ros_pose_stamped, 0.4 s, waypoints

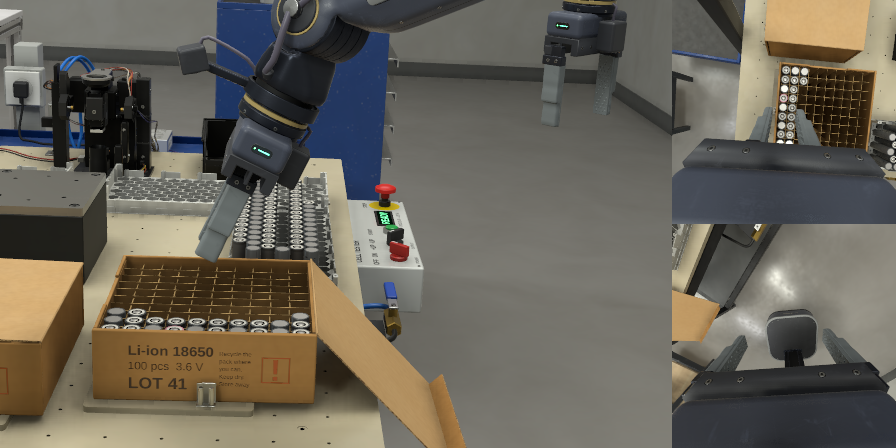R 444 40 229, 0 0 -100, 0 -100 0, 110. L 488 591 164, 28 30 -91, 72 -69 -1, 33. Camera -224 1207 480, 64 -71 -30, -73 -68 5
right_pose: {position: {x: 0.4439, y: 0.0397, z: 0.2286}, orientation: {x: 1.000, y: 0.000, z: -0.001, w: 0.001}}
right_gripper: {position: 0.1100}
left_pose: {position: {x: 0.4882, y: 0.5912, z: 0.1639}, orientation: {x: -0.900, y: -0.381, z: -0.191, w: 0.088}}
left_gripper: {position: 0.0330}

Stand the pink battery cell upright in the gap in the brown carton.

finished: true
